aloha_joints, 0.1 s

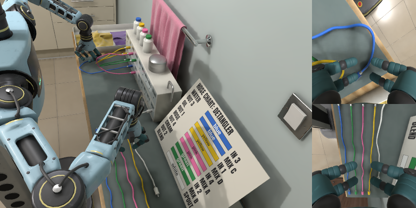R joints 76 76 -78 131 86 -91 55, 362 -261 907, 0 0 -100, 100 0 0, 24, tips 19 -20 109, 19 20 109, -19 20 109, -19 -20 109. L joints 35 99 -61 121 84 -65 -15, 327 414 808, -1 -1 -100, -76 65 0, 23, tips 19 20 109, 19 -20 109, -19 -20 109, -19 19 109. Torso joints 653. Base. Camera 224 -723 1590, 31 65 -69, 93 -34 10
[0.613, 1.727, -1.064, 2.116, 1.463, -1.130, -0.255, 0.21, 0.019, 0.020, 0.109, 0.019, -0.020, 0.109, -0.019, -0.020, 0.109, -0.019, 0.019, 0.109, 1.327, 1.319, -1.361, 2.290, 1.505, -1.590, 0.966, 0.22, 0.019, -0.020, 0.109, 0.019, 0.020, 0.109, -0.019, 0.020, 0.109, -0.019, -0.020, 0.109, 0.653, 0.000, 0.000, 0.000]

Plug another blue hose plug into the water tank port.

[0.613, 1.722, -1.060, 2.109, 1.466, -1.137, -0.321, 0.22, 0.019, 0.020, 0.109, 0.019, -0.021, 0.109, -0.019, -0.020, 0.109, -0.019, 0.019, 0.110, 1.327, 1.319, -1.361, 2.290, 1.505, -1.590, 0.966, 0.22, 0.019, -0.020, 0.109, 0.019, 0.021, 0.109, -0.019, 0.021, 0.109, -0.019, -0.021, 0.109, 0.653, 0.000, 0.000, 0.000]
